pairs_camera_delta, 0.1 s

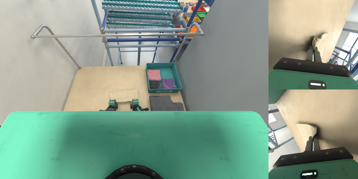R -9 110 860, -19 -34 92, 1 94 35, 5. L -187 114 856, -2 -34 94, -1 -94 -34, 5. Base. Head 0 62. Camera 832, 0 -47 -88

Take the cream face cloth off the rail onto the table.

R: position x=+0 y=-2 z=+0 rotation rx=-0.2 ry=+0.0 rz=+0.0 grip=+14 | L: position x=+0 y=-2 z=+0 grip=+15 | base forward=+0 left=+0 turn_left=+0.0 | head pan=-0.1 tilt=+0.0
